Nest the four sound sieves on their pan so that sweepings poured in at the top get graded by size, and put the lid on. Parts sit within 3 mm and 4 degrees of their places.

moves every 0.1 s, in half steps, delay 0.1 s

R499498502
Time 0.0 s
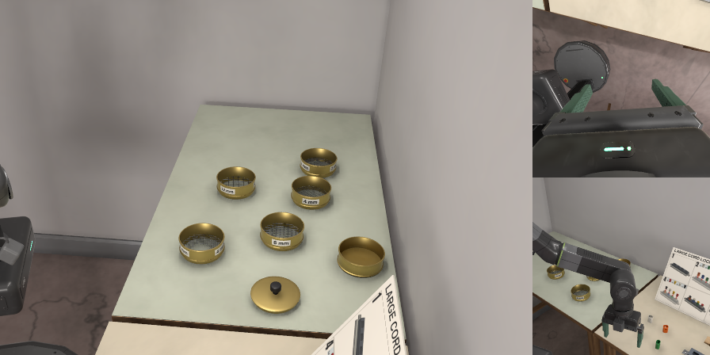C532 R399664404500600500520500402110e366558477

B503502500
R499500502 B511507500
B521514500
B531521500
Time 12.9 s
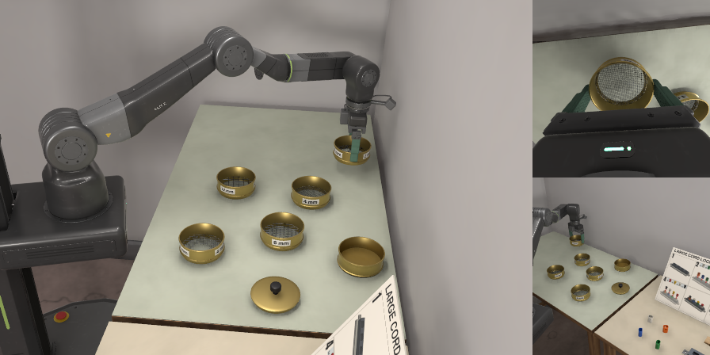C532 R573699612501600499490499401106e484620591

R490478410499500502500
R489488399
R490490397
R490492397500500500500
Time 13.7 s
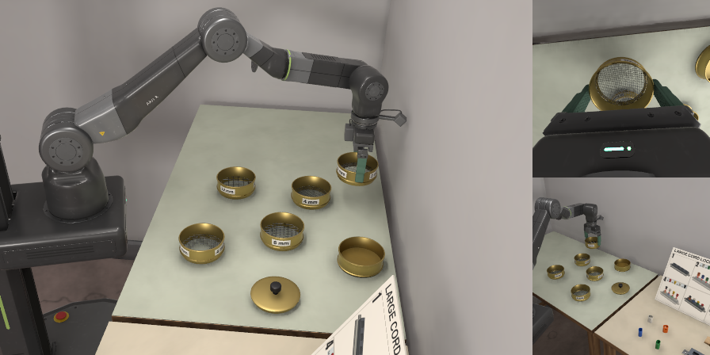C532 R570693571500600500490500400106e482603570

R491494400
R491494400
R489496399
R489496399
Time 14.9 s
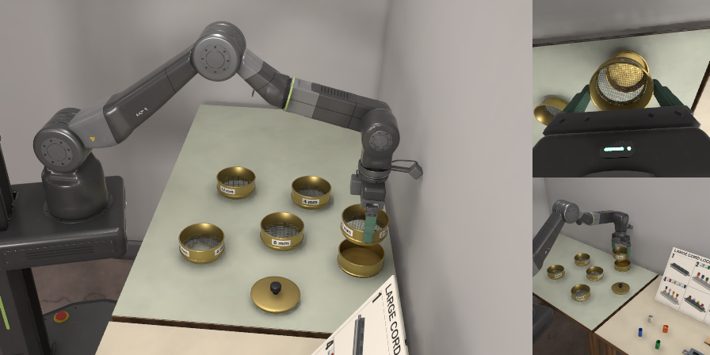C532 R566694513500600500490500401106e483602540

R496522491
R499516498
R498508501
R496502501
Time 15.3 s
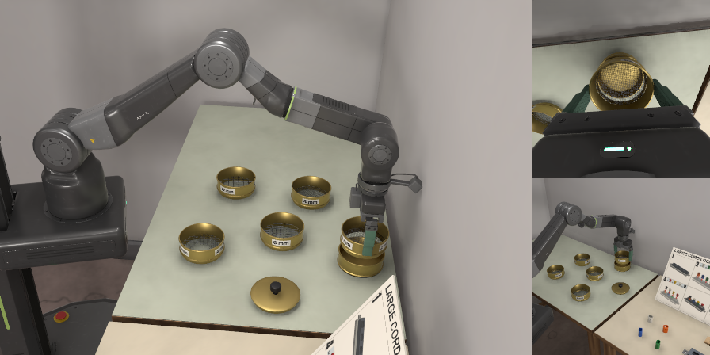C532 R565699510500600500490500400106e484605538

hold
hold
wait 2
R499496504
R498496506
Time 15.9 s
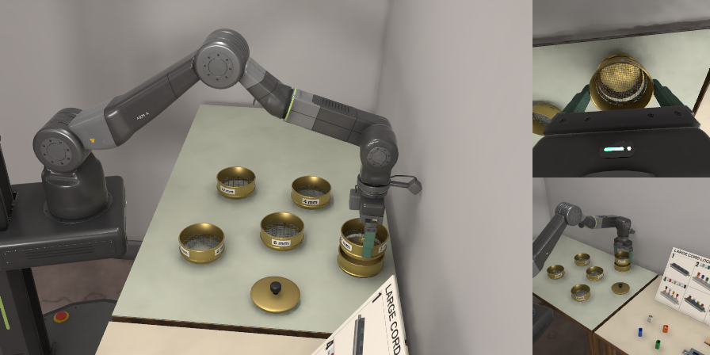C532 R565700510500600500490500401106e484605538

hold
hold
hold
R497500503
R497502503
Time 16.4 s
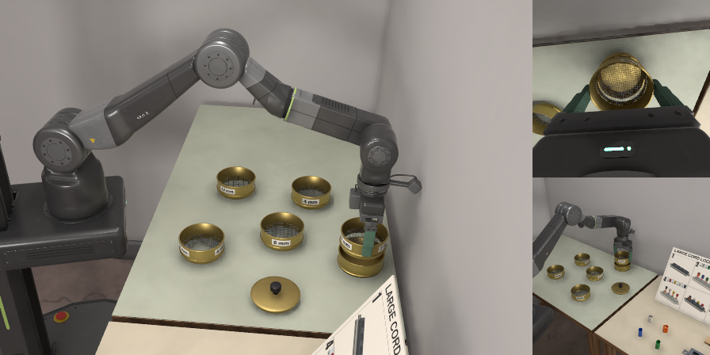C532 R565700510500600500490500401106e484605538

R497506503
R499508504
R499508504
R497508503
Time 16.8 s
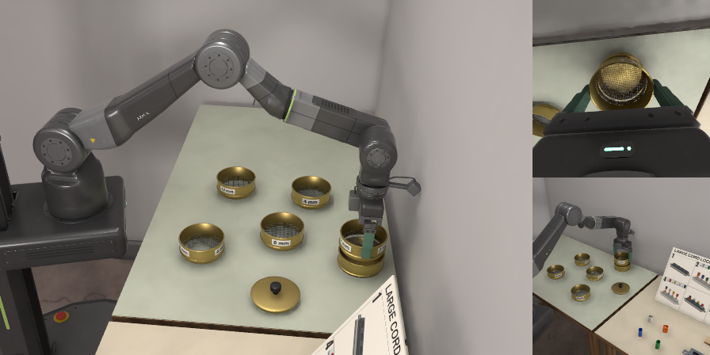C532 R565702511500600500490500401106e484605539

hold
R498502501
hold
hold
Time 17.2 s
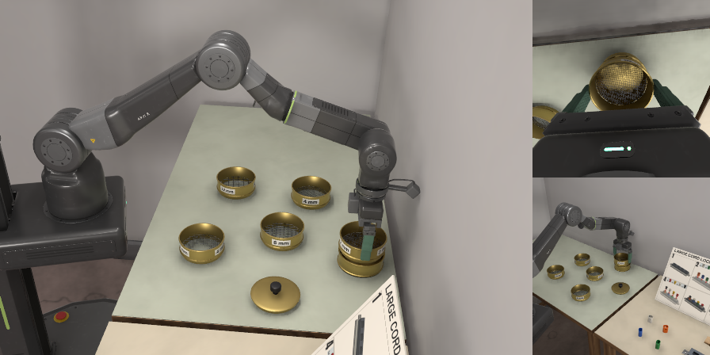C532 R565703511500600500490500401106e485606539

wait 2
R498498499
hold
R500500500
R500500500
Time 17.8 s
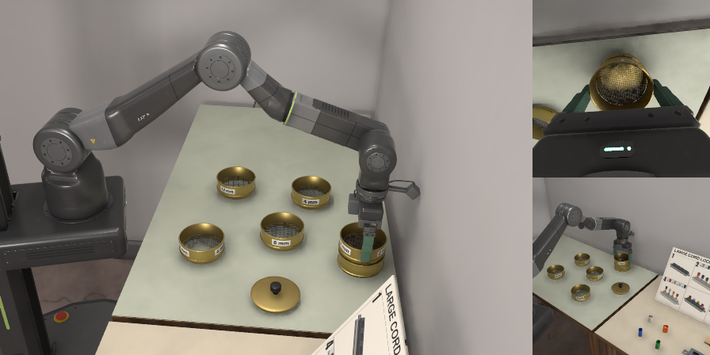C532 R565704511500600500490500401106e485606538

R498502501
R498502501
R498504501
R498504501
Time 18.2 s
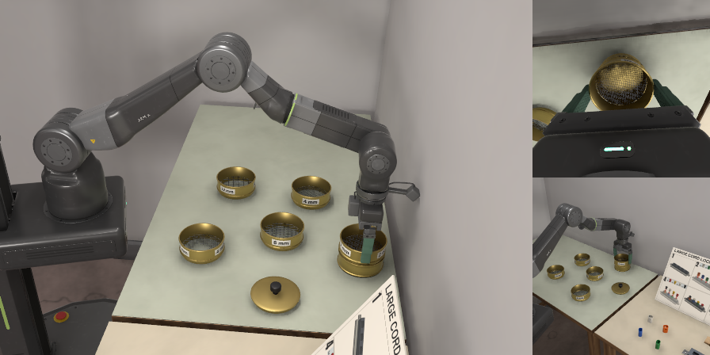C532 R565705511500600500490500401106e485607538

R498504501
R499502502
R498500501
R498500501
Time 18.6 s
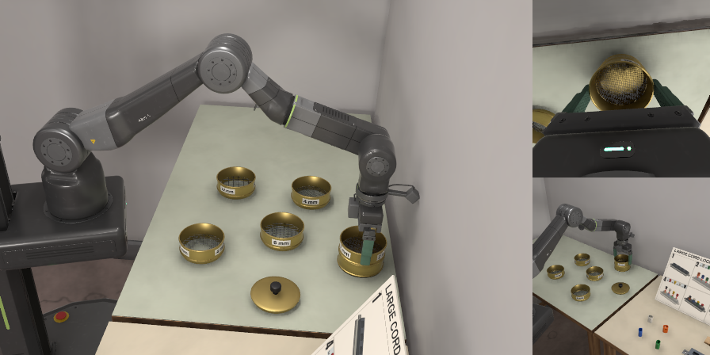C532 R565706511500600499490499401106e486608538

hold
hold
R498500501500500500514
hold
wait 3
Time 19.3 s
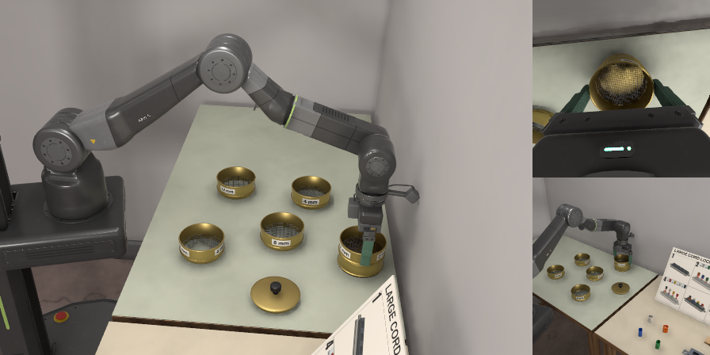C532 R565706511500600499490499401110e486608538

hold
R498492499
R500486500
R499476502
R499466504
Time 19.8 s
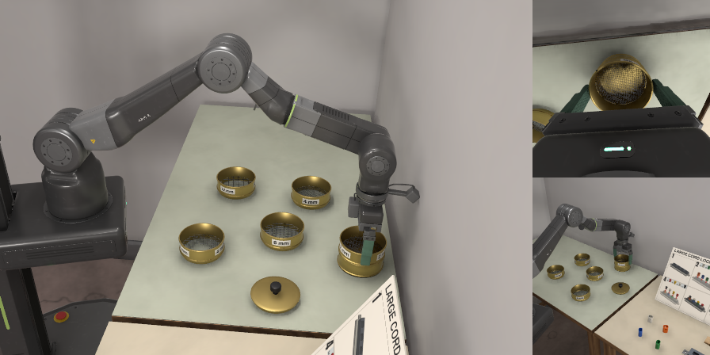C532 R565705511500600499490499401110e486607538

R496454505
R495450511
R487454532
R478464554
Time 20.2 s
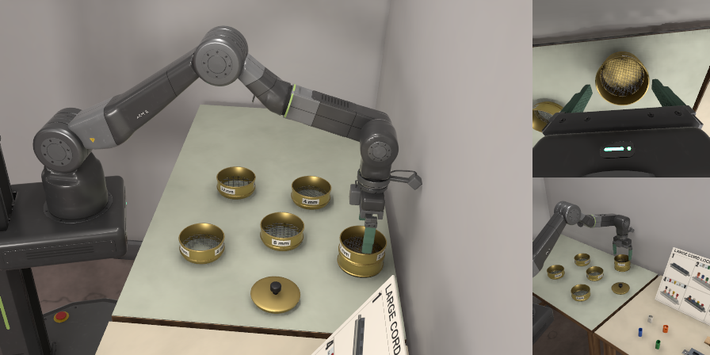C532 R565696512500600499490499401110e483603539

R472482575
R467498588
R463506593
R461506593
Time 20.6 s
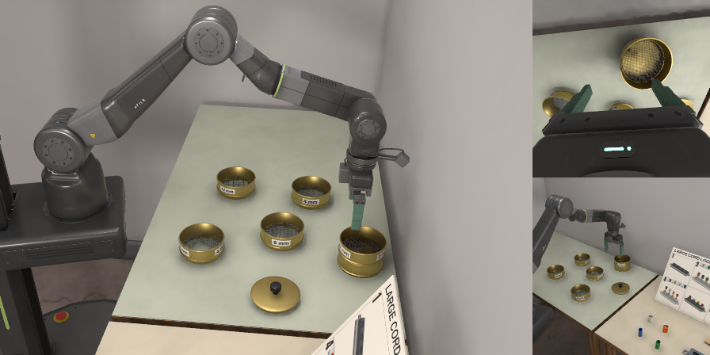C532 R560692527500600499490499401110e478595547

R461506595
R461504595
R462504591
R464506583
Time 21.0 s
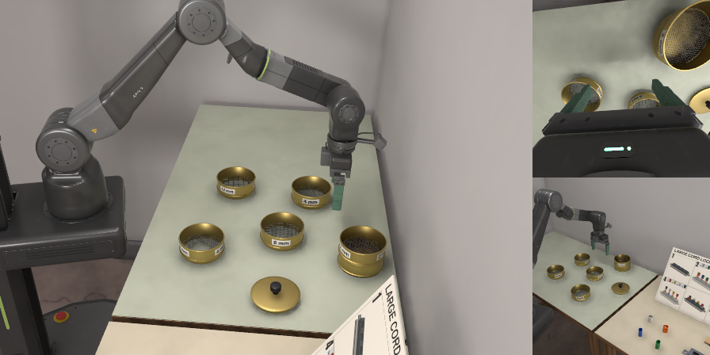C532 R551694548500600499490499401110e472588558

R468508576
R474508570
R477510558
R480516548
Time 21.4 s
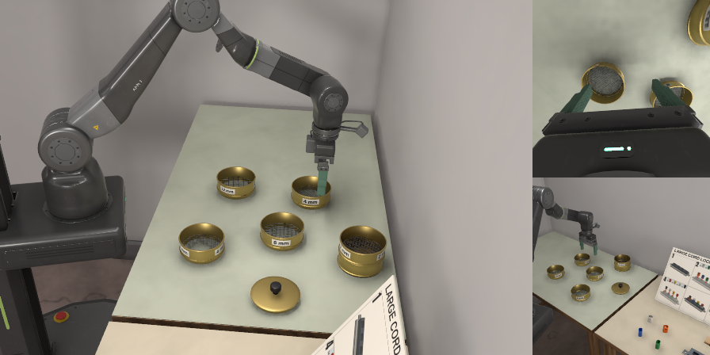C532 R545696565500600499490499401110e468585566

R483520537
R488524528
R493524517
R495522509
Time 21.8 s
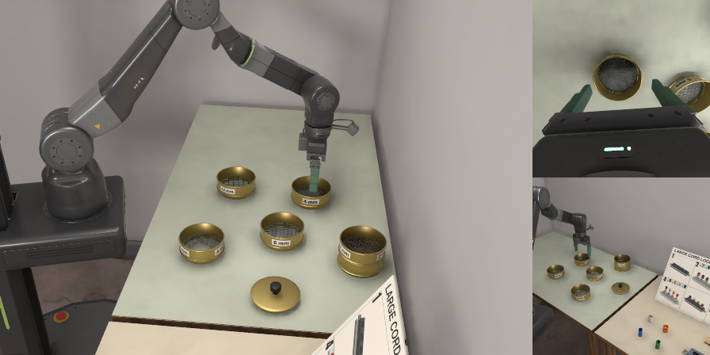C532 R541700574500600499490499401110e467586571

R497516503
R498508501
R498502499
hold
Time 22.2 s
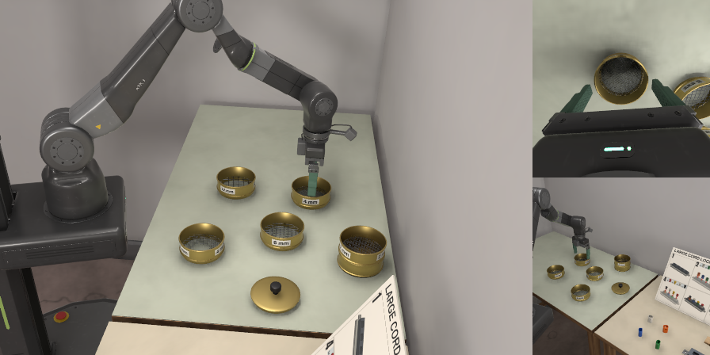C532 R541704575500600499490499401110e469587572

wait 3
R501500498
hold
hold
R498498499
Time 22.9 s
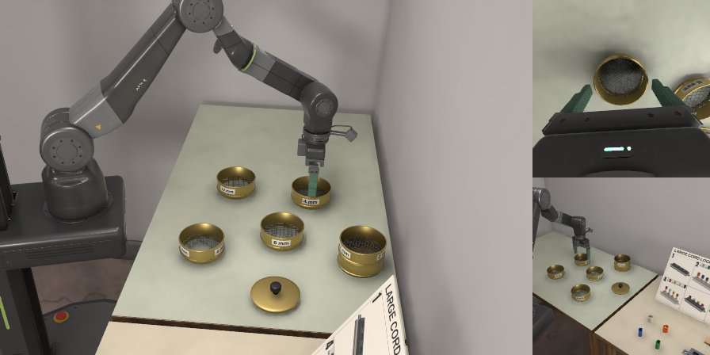C532 R541705575500600499490499401110e469588572

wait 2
R498502499
R498506501
R498512501
R498518499
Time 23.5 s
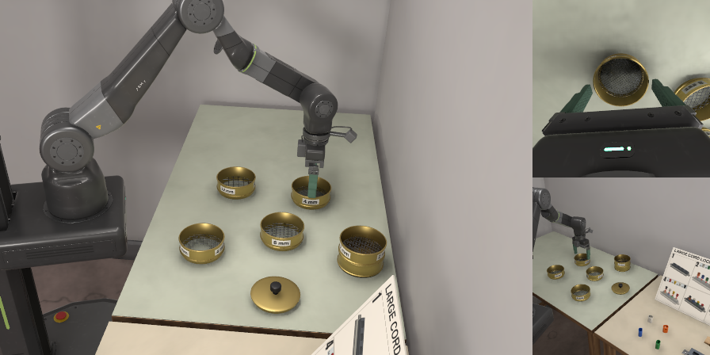C532 R541706575500600499490499401110e469588572

R498522499
R498520499
R498516499
R498512499
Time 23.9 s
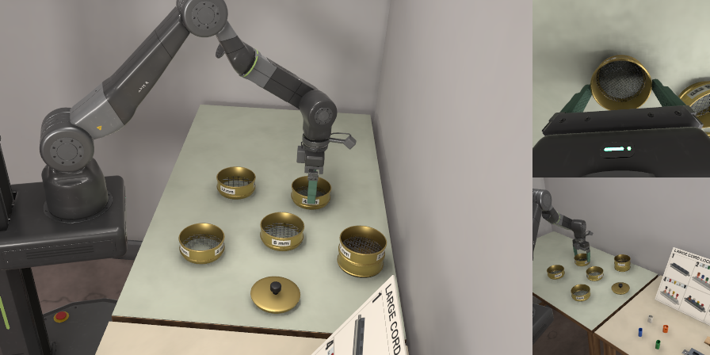C532 R541710575500600499490499401110e471590573

R498508499
R498504499
hold
hold
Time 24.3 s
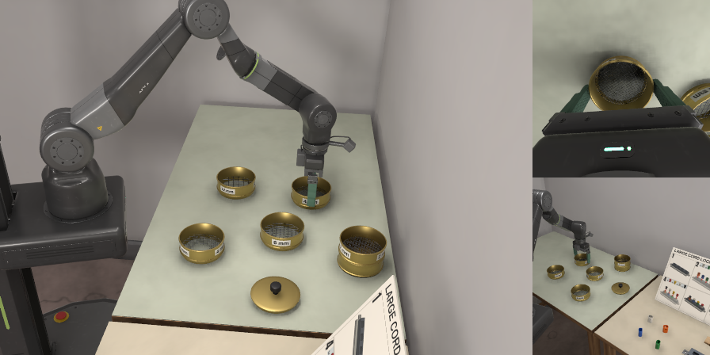C532 R541712575500600499490499401110e472591573

hold
R498498499501500498460
R498498499501500498460
R500498500500500500460
R500498500
R498498499500500500490
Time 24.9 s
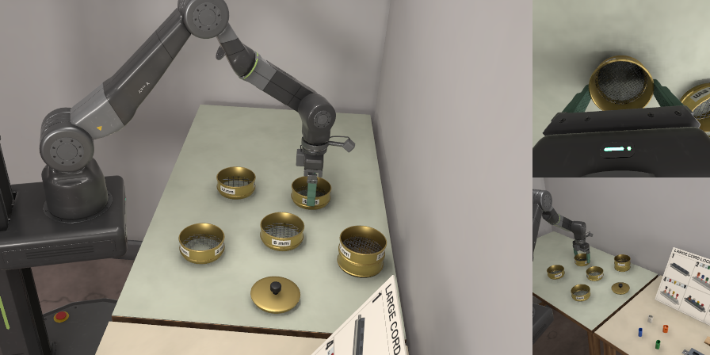C532 R541712575500600499490499401105e472591573

R498498499500500500490
R498498499500500500490
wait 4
R498494499
R498488499
R499476498
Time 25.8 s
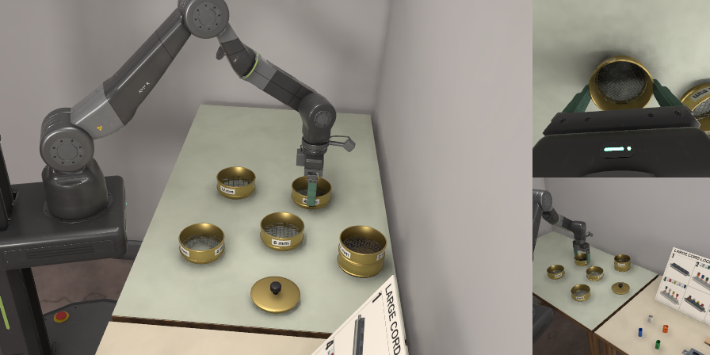C532 R541712575500600499490499401105e472591573

R499466498
R499456498
R499450498
R502440494
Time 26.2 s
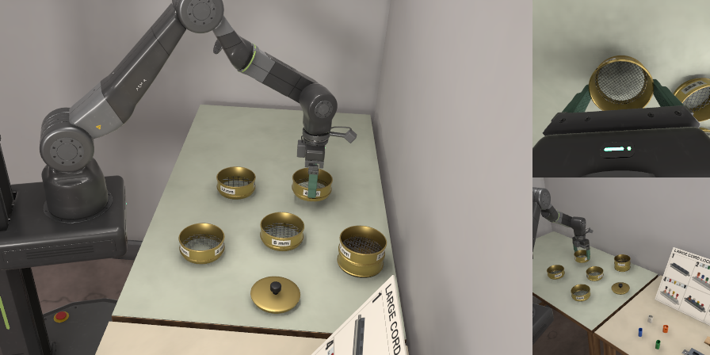C532 R541704575500600499490499401105e469588572

R506434485
R512432466
R517436447
R527452429
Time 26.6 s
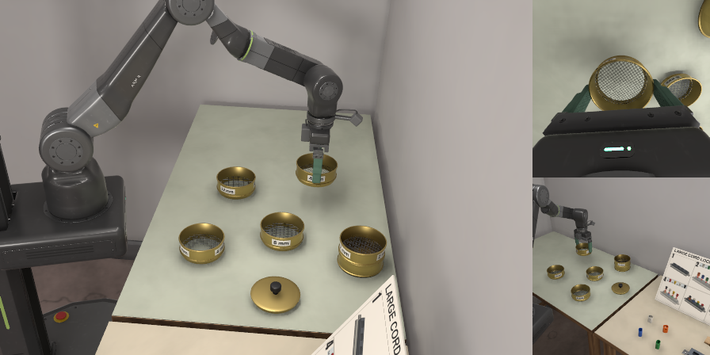C532 R543690569501600499490499400105e464582569

R530474415
R532488409
R531494407
R530496409
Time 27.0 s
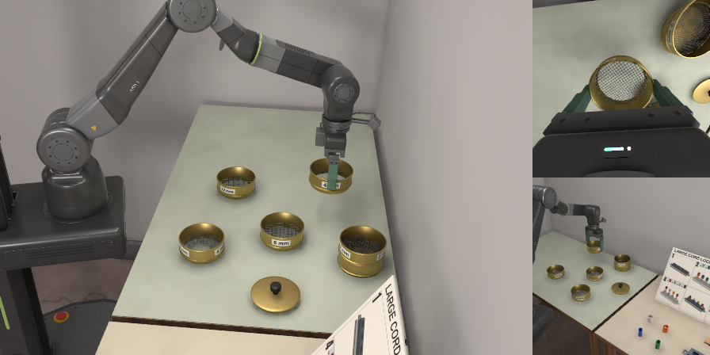C532 R550685550500600500490500400105e467583560

R529496413
R529496419
R528498425
R525498432
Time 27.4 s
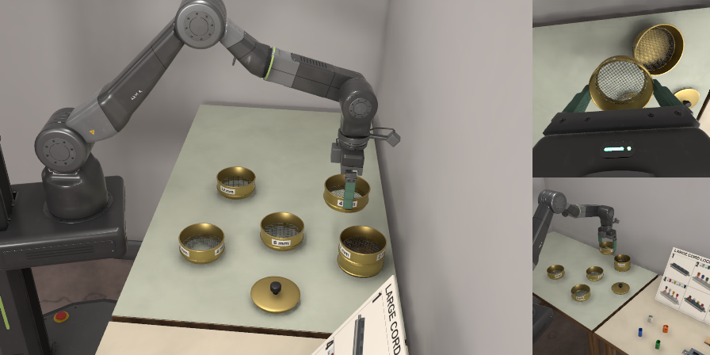C532 R557685531500600500490500400105e473589550

R521496440
R518498445
R514502450
R514510458
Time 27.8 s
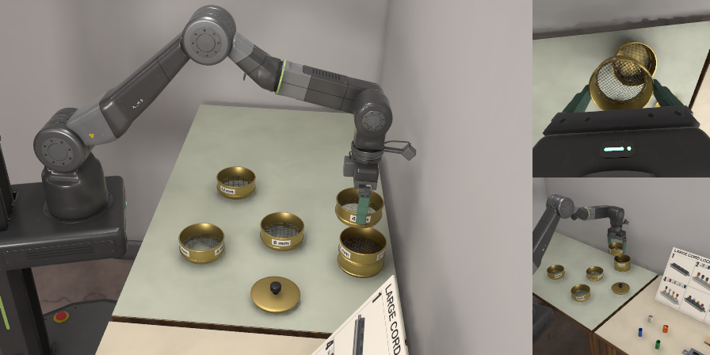C532 R562685518500600500490500401105e477595543

R509518467
R506522479
R502524486
R500520492
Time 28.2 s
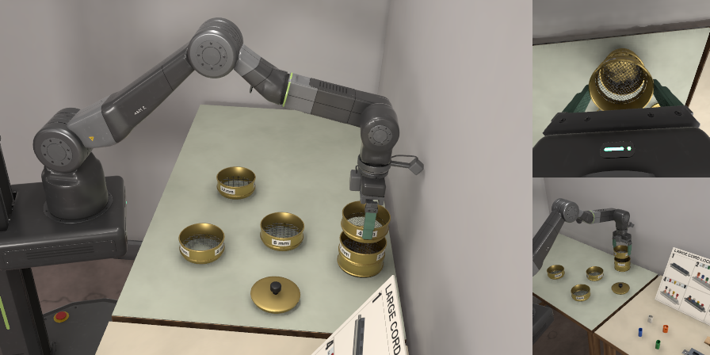C532 R565689511500600500490500400105e481600539

R499516496
R498510499
R498506501
hold
